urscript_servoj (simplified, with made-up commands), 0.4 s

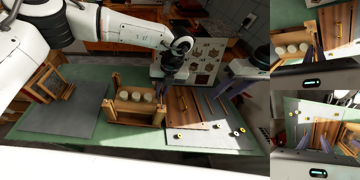R joints 86 67 -76 111 92 -99 41, 415 -329 198, 0 0 -100, -4 100 0, 50. L joints 103 -4 -106 79 -73 77 79, 424 -83 152, 0 0 -100, -1 -100 0, 18. Torso joints 406. Base. Head 6 53. Camera 144 7 547, 60 6 -80, 10 -99 0
right: servoj([1.5013, 1.1773, -1.3346, 1.9389, 1.6103, -1.7359, 0.7226])
right: rq_move(155)
left: servoj([1.8010, -0.0687, -1.8479, 1.3825, -1.2823, 1.3361, 1.3767])
left: rq_move(219)
set_torso([0.406])
set_base([0.000, 0.000, 0.0000])
set_head([0.1003, 0.9194])

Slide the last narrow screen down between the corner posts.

right: servoj([1.5006, 1.1779, -1.3348, 1.9389, 1.6099, -1.7351, 0.7222])
left: servoj([1.8560, -0.0587, -1.7998, 1.3702, -1.2379, 1.3980, 1.3593])
set_head([0.0992, 0.9192])
